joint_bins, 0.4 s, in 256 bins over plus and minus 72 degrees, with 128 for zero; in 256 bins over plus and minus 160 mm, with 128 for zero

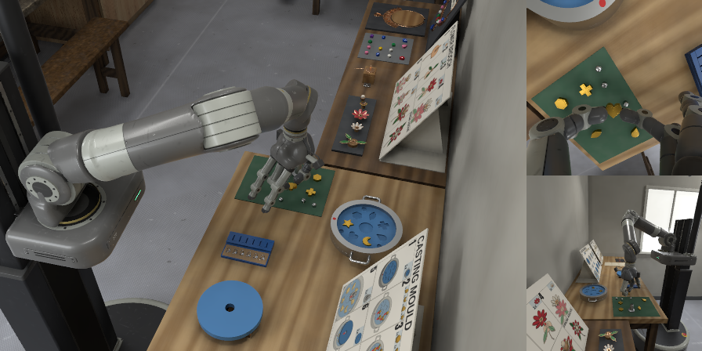R joints 0 63 60 100 136 -71 53, 474 365 53, -2 -3 -100, -63 -77 3, 18, tips 0 -23 158, 30 110 168, 0 19 160, -30 110 168. Torso joints 780. Camera 658 -706 1122, -17 70 -69, 97 23 -1

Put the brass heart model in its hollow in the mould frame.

142 139 140 119 123 111 66 5 128 128 128 128 128 128 128 128 128 128 128 128 129
